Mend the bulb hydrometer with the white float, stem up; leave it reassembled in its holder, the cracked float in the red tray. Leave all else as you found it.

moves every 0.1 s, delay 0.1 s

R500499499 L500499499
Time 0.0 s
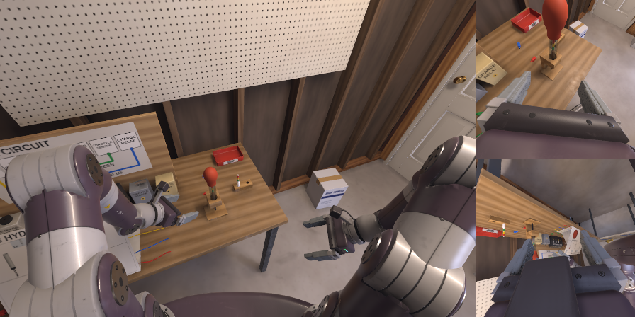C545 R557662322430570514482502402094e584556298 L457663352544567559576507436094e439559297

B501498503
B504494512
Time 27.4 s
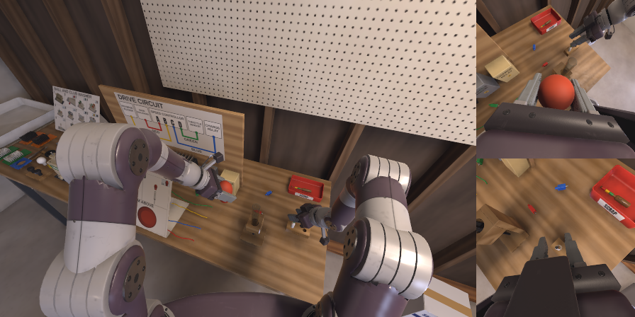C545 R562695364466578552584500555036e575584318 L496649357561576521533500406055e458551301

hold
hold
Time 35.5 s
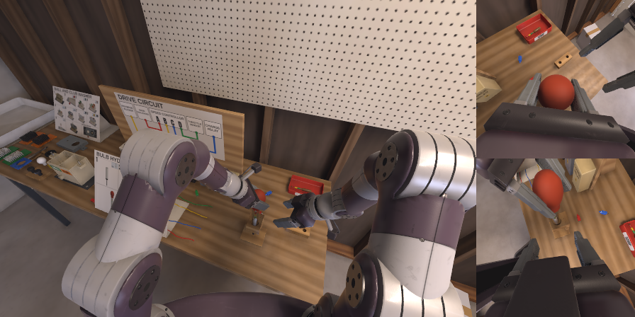C545 R539655341447578533553500585072e561549293 L525657355561576521533500406055e474557304

L499507499
L499507499
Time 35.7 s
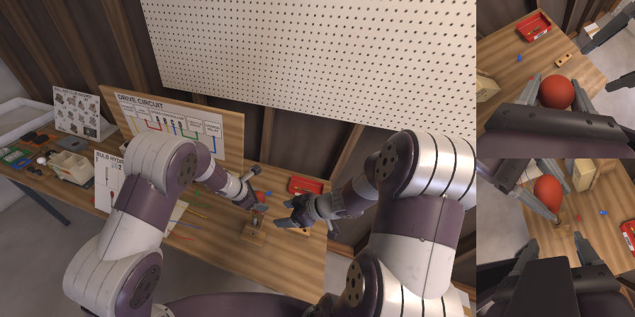C545 R539655341447578533553500585072e561549293 L525660355561576521533500406055e474558305

L499506499
L499504499
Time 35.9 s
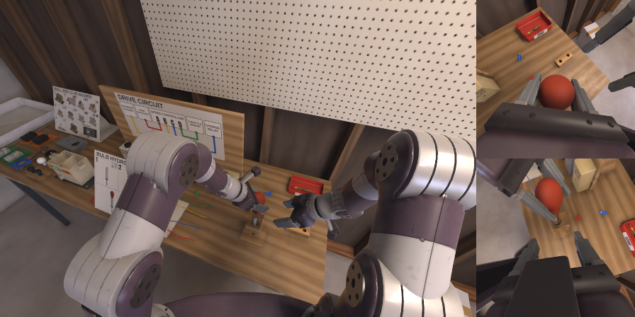C545 R539655341447578533553500585072e561549293 L525661355561576521533500406055e475559306

L499502499
L500501499
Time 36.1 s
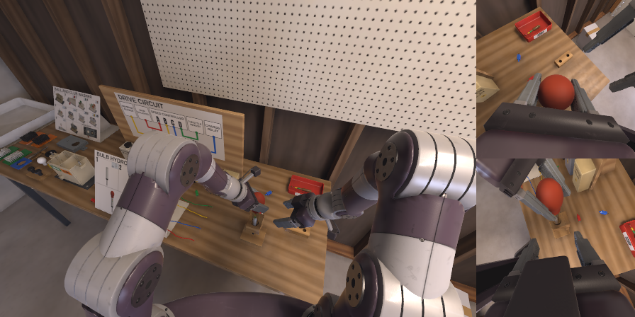C545 R539655341447578533553500585072e561549294 L525661355561576521533500406055e475560307

L500498499
L499494499
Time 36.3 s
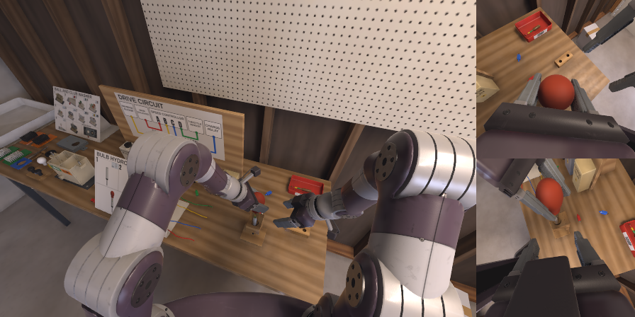C545 R539655341447578533553500585072e561549294 L525661355561576521533500406055e475560307

L499493499
L499494498
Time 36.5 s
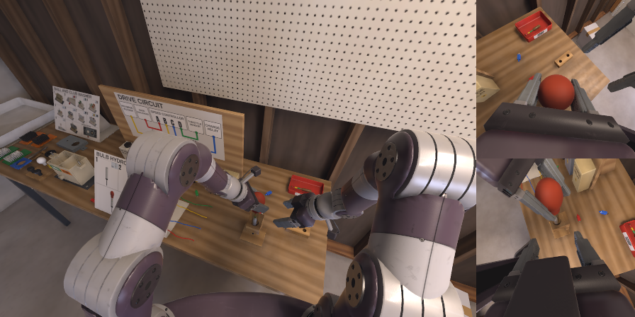C545 R539655341447578533553500585072e561549293 L525661355561576521533500406055e474559306

hold
hold
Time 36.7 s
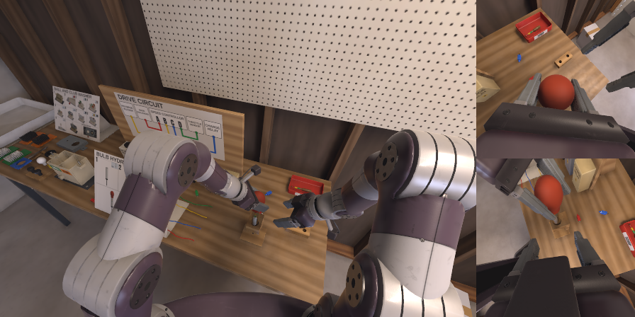C545 R539655341447578533553500585072e561549293 L525659354561576521533500406055e474558305

hold
L499501500
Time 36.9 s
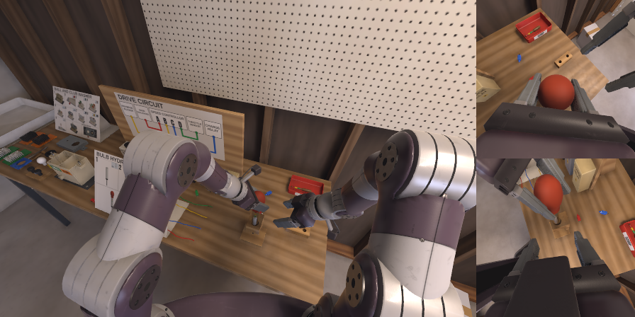C545 R539655341447578533553500585072e561549293 L525659354561576521533500406055e474558305

L499503499
L499504499
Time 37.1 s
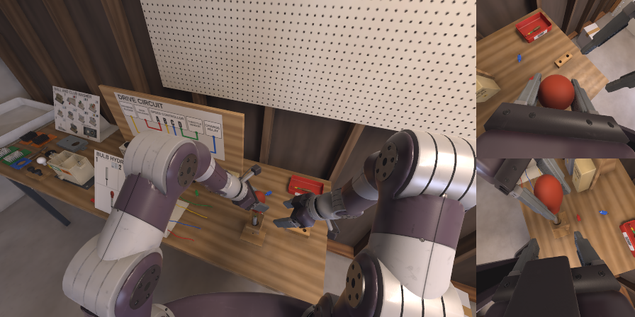C545 R539655341447578533553500585072e561549293 L525660355561576521533500406055e474558305

L499503499500500500539
L499501499
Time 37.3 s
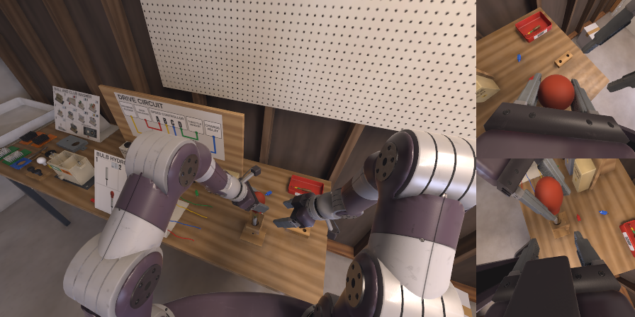C545 R539655341447578533553500585072e561549293 L525661355561576521533500406055e474559306

hold
hold
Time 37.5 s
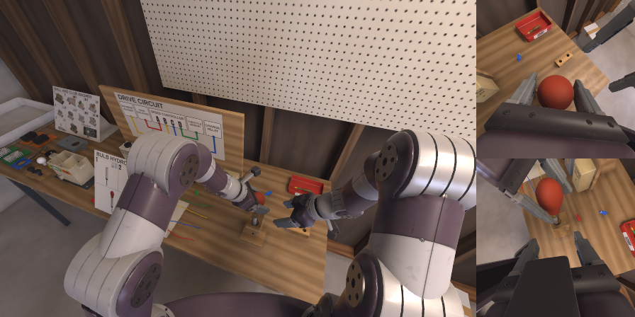C545 R539655341447578533553500585072e561549293 L525661355561576521533500406086e475560306

R500499498500500500522 L499498498
R504497496 L494493497
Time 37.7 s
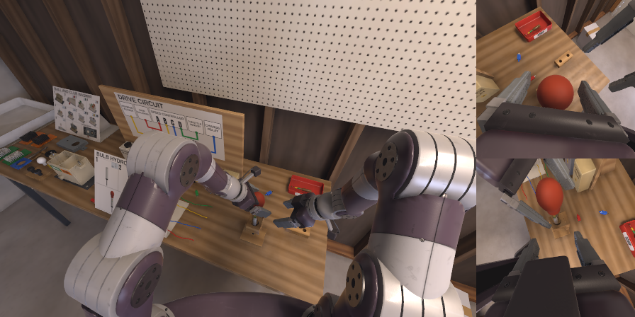C545 R539655341447578533553500585072e561549293 L525661355561576521533500406094e475559306

R509496493 L488486495
R515494489 L481478493
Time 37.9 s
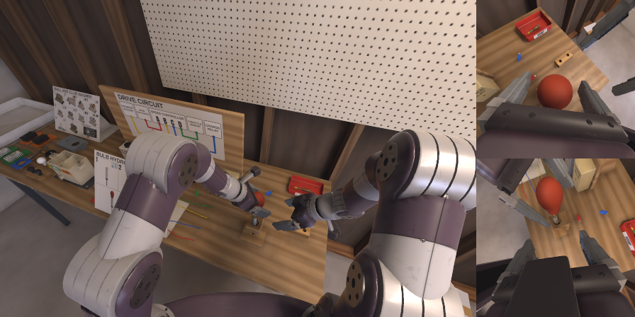C545 R540655341447578533553500585094e562549292 L524660354561576521533500406094e474559305

R518492487 L475473492
R516493488 L468474493
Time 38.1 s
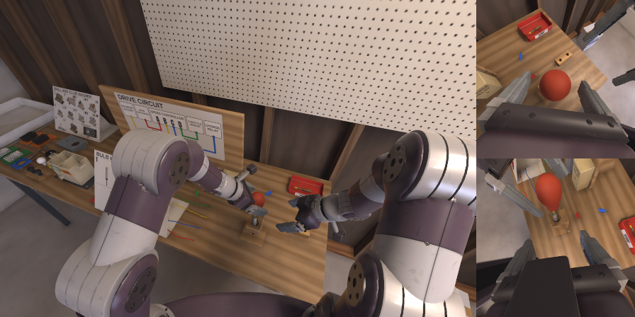C545 R543654339447578533553500585094e563548291 L520656353561576522533500406094e471555302

R511495491 L461479496
R505498495 L456485500
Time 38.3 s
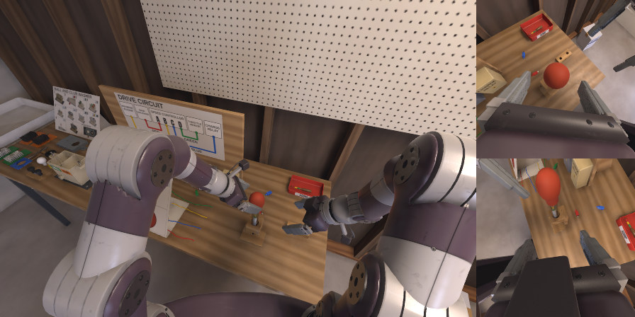C545 R547652336447578533553500585094e565547289 L513650352561576522534500406094e466551298

L454490503
L462494502
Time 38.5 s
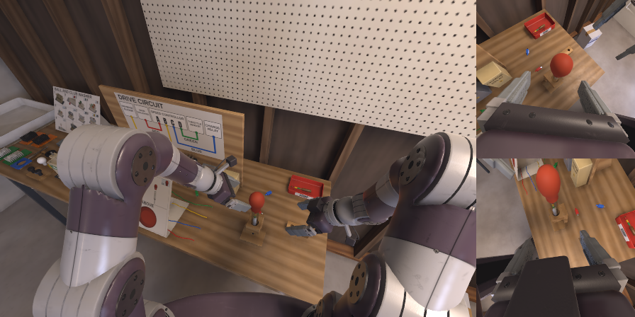C545 R549652335447578533553500585094e565546288 L504646352561576522533500406094e461549296

L473495501500500501500
L486497500
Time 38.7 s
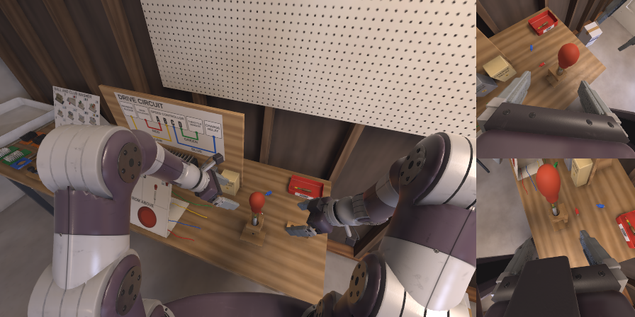C545 R549652335447578533553500585094e566546288 L497645352561576522533500406094e458548295

L495499499
hold
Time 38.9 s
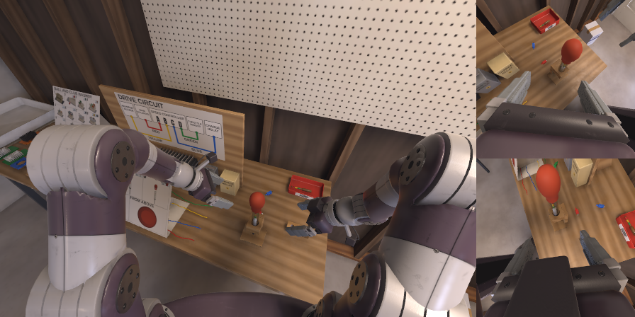C545 R549652335447578533553500585094e566546288 L492644353561576522533500406094e456547295

R500499499
hold
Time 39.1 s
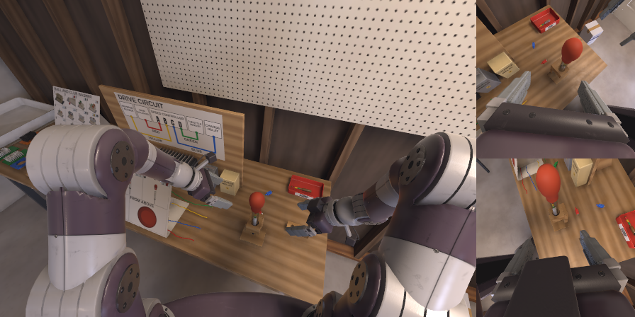C545 R549652335447578533553500585094e565546288 L492644353561576522533500406094e456548295

hold
hold
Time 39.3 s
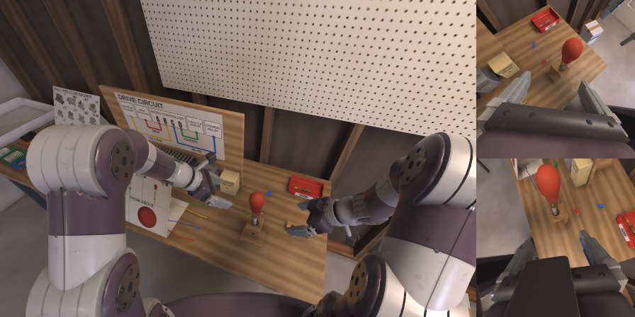C545 R549652335447578533553500585094e565546288 L492644353561576522533500406094e456548295

hold
hold
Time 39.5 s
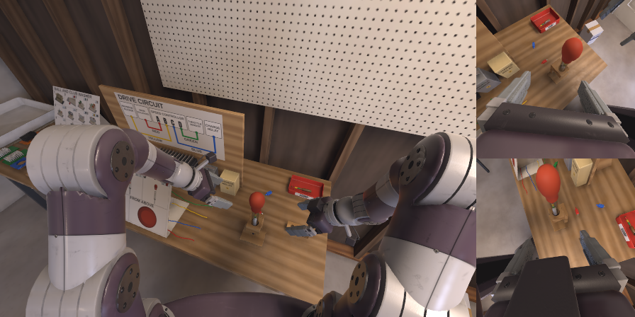C545 R549652335447578533553500585094e565546288 L492644353561576522533500406094e456548295

hold
hold
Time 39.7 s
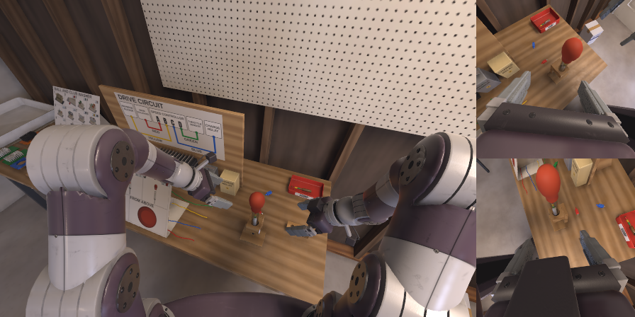C545 R549652335447578533553500585094e565546288 L492644353561577522533500406094e456548295

done
